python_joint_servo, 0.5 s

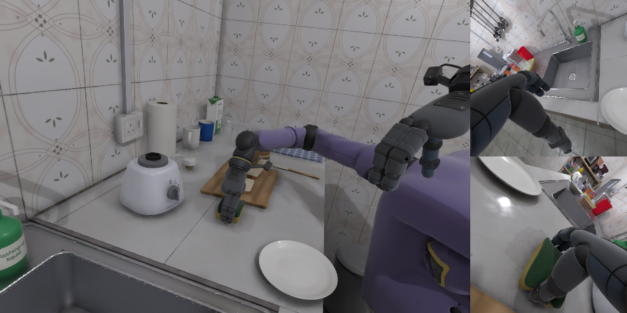R joints -35 88 50 106 108 -59 -39, 483 -453 16, 6 -5 -100, 69 72 0, 72, tips 15 -4 105, 26 84 106, 7 84 106. L joints 133 -3 -64 84 79 -115 82, 449 -61 314, 0 0 -100, -100 0 0, 83, tips 17 11 104, 26 -92 107, 7 -92 107. Torso joints 202. Camera 817 115 436, -46 -81 -36, -89 45 12
right.servo_j([-0.608, 1.535, 0.870, 1.845, 1.879, -1.030, -0.673])
right.gripper.move(0.072)
right.move_thumb(0.015, -0.004, 0.105)
right.move_index(0.026, 0.084, 0.106)
right.move_middle(0.007, 0.084, 0.106)
left.servo_j([2.329, -0.048, -1.112, 1.462, 1.386, -2.016, 1.439])
left.gripper.move(0.083)
left.move_thumb(0.017, 0.011, 0.104)
left.move_index(0.026, -0.092, 0.107)
left.move_middle(0.007, -0.092, 0.107)
torso.move(0.202)

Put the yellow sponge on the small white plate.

right.servo_j([-0.593, 1.460, 0.887, 1.980, 1.796, -1.060, -0.572])
right.gripper.move(0.057)
right.move_thumb(0.017, 0.002, 0.106)
right.move_index(0.026, 0.079, 0.107)
right.move_middle(0.007, 0.080, 0.107)
